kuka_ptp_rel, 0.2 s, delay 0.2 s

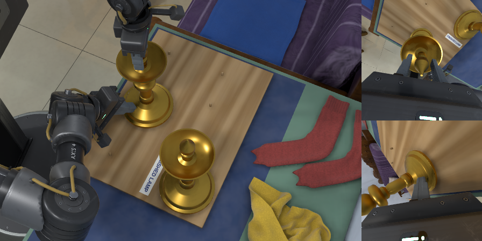R joints 77 9 -115 123 -31 -61 32, 403 68 828, 47 55 -69, -44 -53 -72, 0. L joints 118 17 -102 118 -74 21 22, 436 104 1031, 1 0 -100, 18 -98 0, 48. Torso joints 706. Camera 710 -479 1983, -13 42 -90, 96 28 -1

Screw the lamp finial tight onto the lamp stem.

L: GRIP(39.9)
